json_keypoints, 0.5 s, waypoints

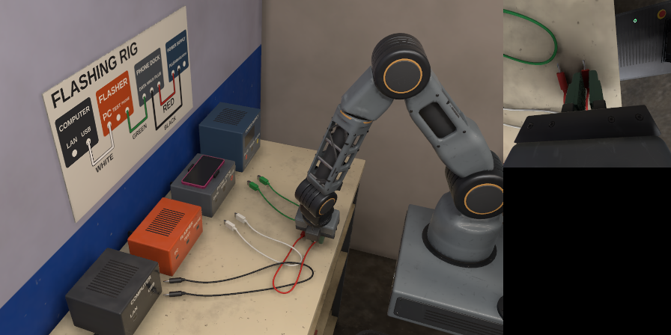R 377 1 21, -1 -39 -92, -100 3 0, 10. Base. Camera 207 938 871, 29 -77 -57, -94 -35 0
{"arm": {"points": [377.4, 47.3, 131.6, 391.8, 0.3, 21.1, 361.5, 1.1, 21.0]}, "base": [0.0, 0.0, 0.000]}

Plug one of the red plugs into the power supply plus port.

{"arm": {"points": [381.5, 60.1, 193.6, 392.9, 13.6, 83.1, 372.7, 13.1, 83.0]}}
